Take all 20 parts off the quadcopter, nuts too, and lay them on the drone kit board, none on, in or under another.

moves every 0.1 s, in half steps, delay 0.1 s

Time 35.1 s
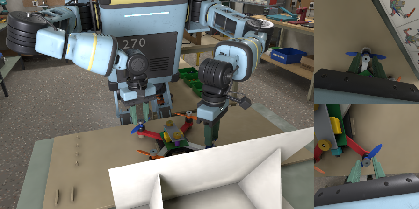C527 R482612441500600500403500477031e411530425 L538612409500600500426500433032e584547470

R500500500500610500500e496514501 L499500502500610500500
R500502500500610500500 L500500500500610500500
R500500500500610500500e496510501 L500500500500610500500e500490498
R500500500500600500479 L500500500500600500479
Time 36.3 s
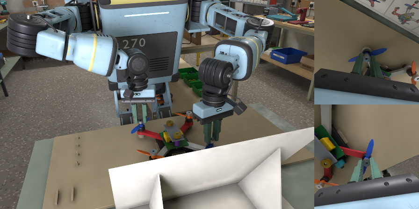C527 R482612441500600500402500481019e412530425 L538612410500600500422500437020e584547471

R500500500500390500500e504486499 L500502500500390500500
R500500500500388500500 L500502500500388500500e500506502
R500500500500388500500 L500502500500388500500
R500500500500390500500 L500502500500390500500
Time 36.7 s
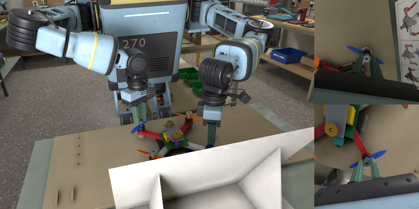C527 R482612441500600499448500414019e412528425 L538612410500600500496500400020e584549471

R500500500500390500500e504488501 L498502500498390500500e500508502
R500500500500390502500 L498502499498390500500
R500500500500390502500 L498502499500390500500
R498500500500390500500e504490499 L500502498500388500500e500508502
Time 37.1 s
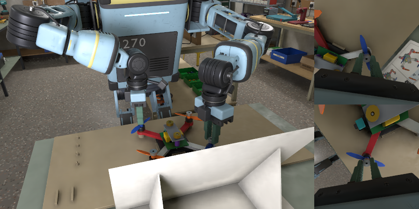C527 R482612441500600499528500404019e413526425 L538612410500600500571500429020e583551471

R498500500500388500500 L500502498498388500500
R500500500500388502500 L500502500498390500500
R500500500500390502500e506490500 L500502500500390500500
R498500499500390500500 L500502500500390500500
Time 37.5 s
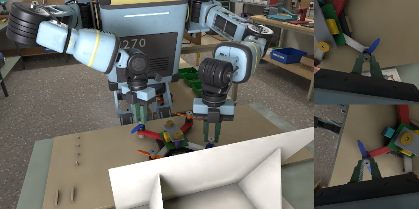C527 R482612441500600499590500457019e414524425 L537612410500600500600500506020e583553472

R500500498500390500500e504490501 L502502500500390500500e499508502
R500502498500390502500 L502502500500390500500
R500502500500390500500 L502504500500390500500
R500502500500390500500e504490501 L502504500500390500500
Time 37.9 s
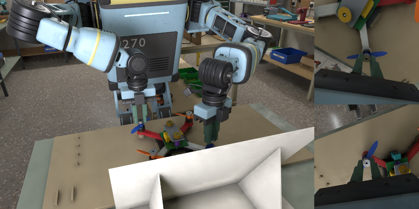C527 R482612441500600500592500539019e415522425 L537612410500600500563500578020e583556472

R500502500500390500500 L502504500500390500500
R500500500500390502500 L502502500500388498500e496512501
R500500500500390502500 L502502500500388500500
R500500498500398500500e504490501 L502502500500398500500
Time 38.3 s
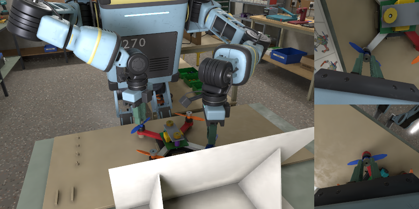C527 R482612441500600500533500594019e416520425 L537612410500600500483500599020e582559473

R500494498500436500500 L502498500500436500500
R500490500 L502492501
R500494500500496500500 L502492501
hold
